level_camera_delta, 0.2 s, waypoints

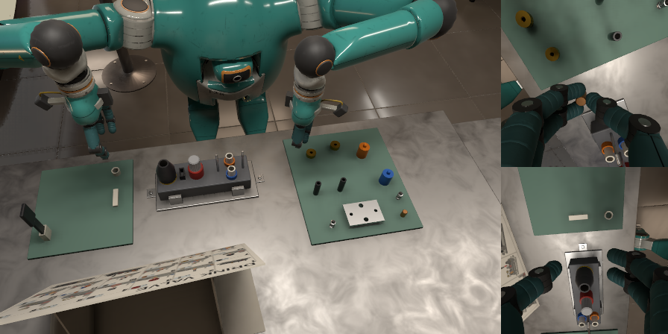R -292 615 493, 1 100 1, -14 0 99, 48, tips 0 -33 146, 12 32 146, -12 32 147. L 116 688 556, 0 100 0, -29 0 -96, 0, tips 0 9 146, 12 -7 147, -12 -8 147. Base. Camera 821, 1 82 57, 100 -1 0

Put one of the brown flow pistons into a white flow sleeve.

R500500500500500500501t500500500i500499500m500500500 L472494498500482500500t500495498i500504498m500504498 B500500500
